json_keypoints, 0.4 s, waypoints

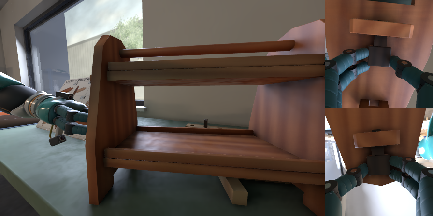R 421 -171 236, -13 97 -19, -99 -13 3, 29, tips 0 -23 146, 12 23 147, -12 23 146. L 374 193 103, 12 -97 -20, 99 13 -4, 28, tips 0 23 145, 12 -22 146, -12 -22 146. Base. Head 14 6. Camera 177 23 158, 96 25 -10, 25 -97 0
{"right": {"points": [437.3, -287.5, 258.4, 445.3, -167.5, 235.5, 397.1, -173.9, 236.9], "thumb": [0.0, -22.9, 145.7], "index": [11.5, 22.8, 146.6], "middle": [-11.5, 22.8, 145.9]}, "left": {"points": [359.7, 310.1, 127.6, 397.6, 196.5, 102.5, 349.8, 190.4, 104.4], "thumb": [0.0, 23.4, 145.3], "index": [11.5, -22.4, 146.4], "middle": [-11.5, -21.7, 145.8]}, "base": [0.0, 0.0, 0.000], "head": [0.251, 0.100]}

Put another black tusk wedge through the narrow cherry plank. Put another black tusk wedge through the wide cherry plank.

{"right": {"points": [436.9, -286.3, 258.1, 448.5, -166.0, 234.7, 393.4, -173.2, 236.2], "thumb": [0.0, -27.2, 146.0], "index": [11.5, 26.9, 146.7], "middle": [-11.5, 26.9, 145.9]}, "left": {"points": [359.7, 307.4, 127.5, 401.5, 194.5, 101.7, 346.8, 187.3, 103.7], "thumb": [0.0, 27.4, 145.5], "index": [11.5, -26.5, 146.7], "middle": [-11.5, -25.9, 146.5]}}
